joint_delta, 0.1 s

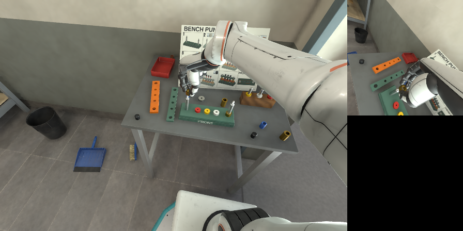R joints -18 -12 117 2 47 -37, 512 203 151, 1 -2 -100, 83 56 0, 15, tips 21 48 176, 33 84 178, 8 84 178, -14 61 79, -32 59 73. Torso joints 376. Base. Camera 15 172 597, 62 12 -78, 19 -98 0

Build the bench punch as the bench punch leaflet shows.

R500505522526470495486t499511497i499494498m500494498r500500500l500500500 B500500500
